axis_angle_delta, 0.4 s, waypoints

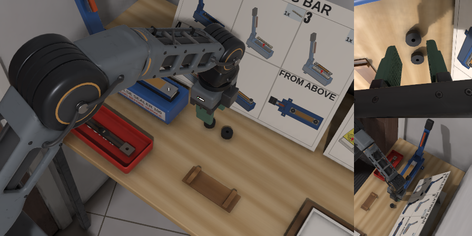R 591 -76 60, 1 0 -100, 100 7 1, 38. Camera 107 -375 815, 45 37 -81, 65 -76 2

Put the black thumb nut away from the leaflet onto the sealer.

position: 0.0 -0.1 -4.4; rotation: -0.81 -0.59 -0.02 0.2
